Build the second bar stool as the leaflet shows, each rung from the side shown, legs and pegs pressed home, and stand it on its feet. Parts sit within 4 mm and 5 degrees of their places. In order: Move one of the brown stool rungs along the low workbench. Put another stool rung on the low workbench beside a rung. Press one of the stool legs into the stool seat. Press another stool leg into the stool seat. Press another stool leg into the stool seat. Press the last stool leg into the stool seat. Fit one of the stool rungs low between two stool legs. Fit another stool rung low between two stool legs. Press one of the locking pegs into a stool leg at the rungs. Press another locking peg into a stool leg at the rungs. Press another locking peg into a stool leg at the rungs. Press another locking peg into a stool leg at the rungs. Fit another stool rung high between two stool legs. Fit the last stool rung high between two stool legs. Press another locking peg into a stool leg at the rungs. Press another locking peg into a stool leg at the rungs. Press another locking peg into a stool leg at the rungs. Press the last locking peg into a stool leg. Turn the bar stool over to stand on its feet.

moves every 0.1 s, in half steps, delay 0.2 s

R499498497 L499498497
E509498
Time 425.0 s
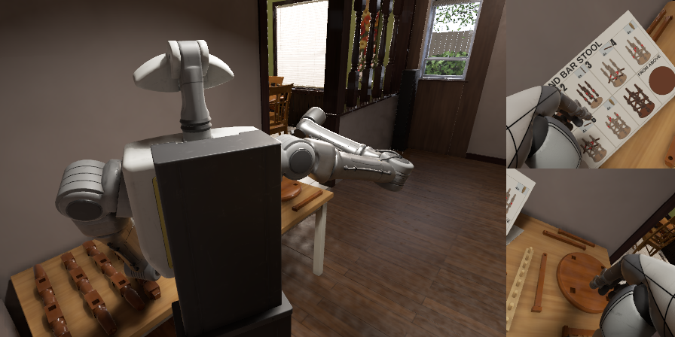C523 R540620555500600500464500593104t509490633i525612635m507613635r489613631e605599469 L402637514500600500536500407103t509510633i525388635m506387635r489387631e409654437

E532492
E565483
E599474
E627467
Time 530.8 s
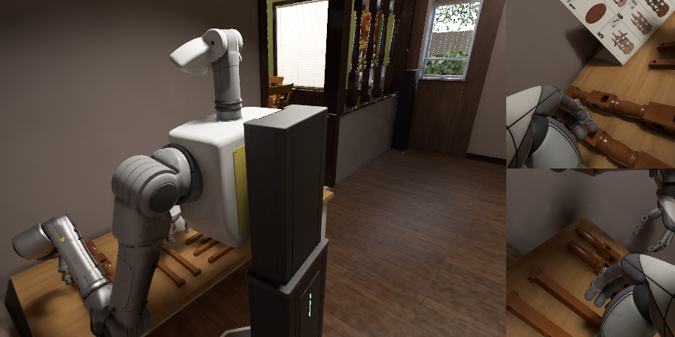C523 R414672496501600500434501425059t513513634i525588635m507588635r489589632e506656511 L342669447499600500525500403059t512487634i525412635m506412635r489411631e413655383

R407498465500504503500e423474537
R403500470e419466542
R400504475500502503500e415460543
R400508480e414456541
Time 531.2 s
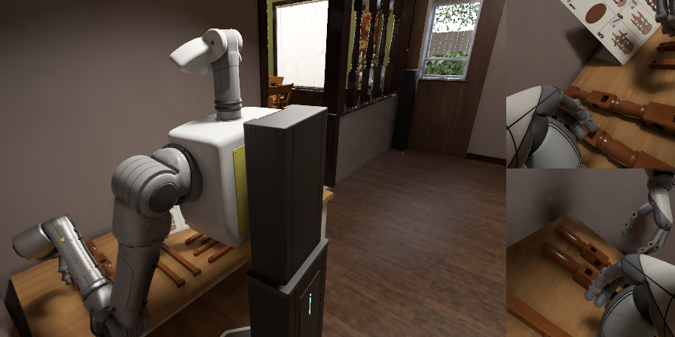C523 R394672489501600501432501426059t512513634i525588635m507588635r489589632e489651517 L342669447499600500525500403059t512487634i525412635m506412635r489411631e413655383

R402510483e415452533
R404514485e415444533
R406516485e415434535
R408516487e413430529
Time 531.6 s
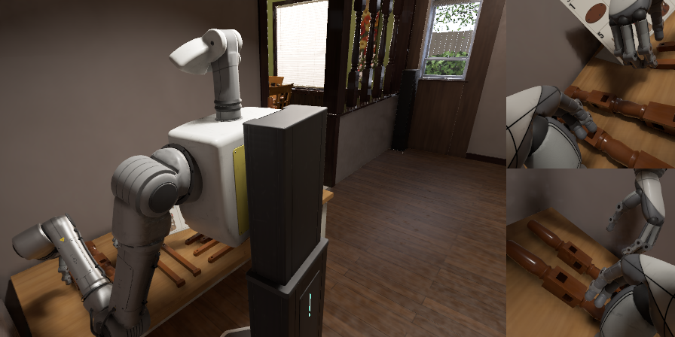C523 R373675485501600501432501426059t512513634i525588635m507588635r489589632e470640524 L342669447499600500525500403059t512487634i525412635m506412635r489411631e413655383

R408520487498502504500e417442497
R419538489
R434556490
R461568496
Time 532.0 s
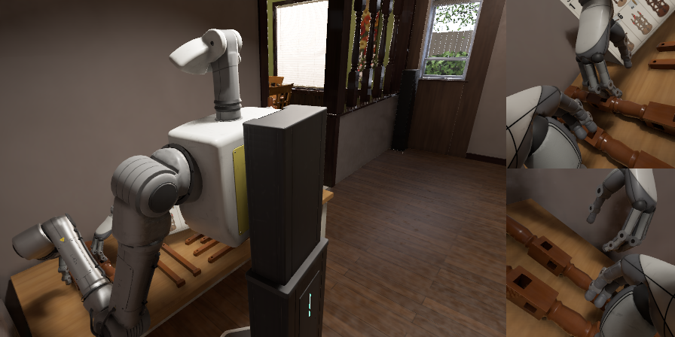C523 R354680482501600500432501427059t512513634i525588635m507588635r489589632e453628524 L342669447499600500525500403059t512487634i525412635m506412635r489411631e413655383

R484570502
R501558504
R504540502
R504520502
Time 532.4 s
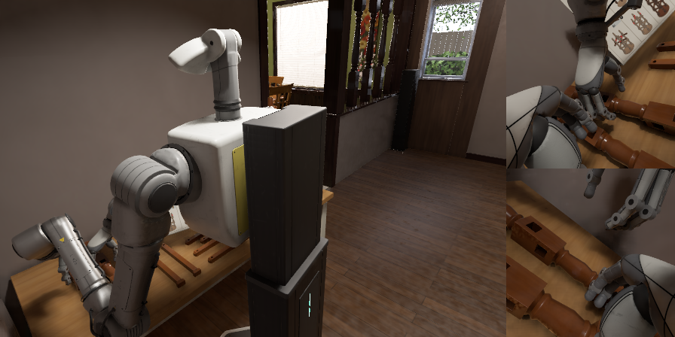C523 R348694481500600500432500427059t512513634i525588635m507588635r489589632e448628516 L342669447499600500525500403059t512487634i525412635m506412635r489411631e413655383

hold
hold
R503498500
Rt500502500i500498500m500499500r500498500
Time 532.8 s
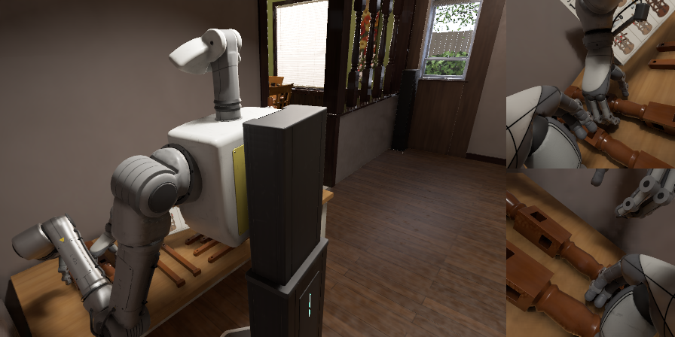C523 R348697481500600500432500427059t513513634i525588635m507588635r489588632e448629515 L342669447499600500525500403059t512487634i525412635m506412635r489411631e413655383

Rt501505500i500495500m500495500r500495500
R501498502
R500500503t501505500i500495500m500495500r500495500
Rt501504500i500495500m500496500r500495500
R500500500m500496500r500495500
R500500500t500503500i500496500m500496500r500495500
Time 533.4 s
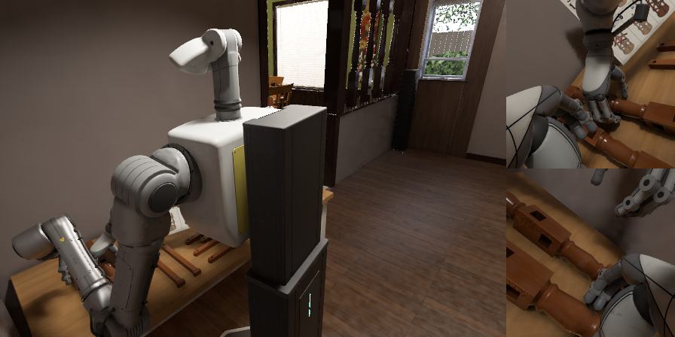C523 R348697482500600500432500427047t513519634i525582635m507582635r489582632e448628515 L342669447499600500525500403059t512487634i525412635m506412635r489411631e413655383

Rt500503500i500496500m500496500r500494500
Rt500503500i500496500m500496500r500494500
Rt500503500i500496500m500496500r500494500
Rt500500501i500496500m500496500r499499500
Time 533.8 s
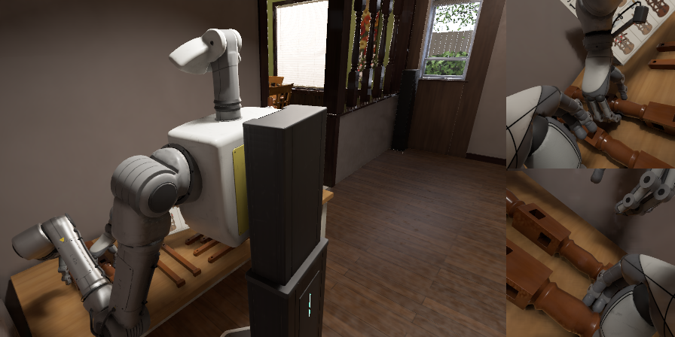C523 R347698482500600500432500427039t514522634i525577635m507578635r489576632e447628515 L342669447499600500525500403059t512487634i525412635m506412635r489411631e413655383

Rt500499500i500496500m500496500
Ri500496500m500496500
Ri500501500m500496500
Rt501512498i499496499m500498499r500497499
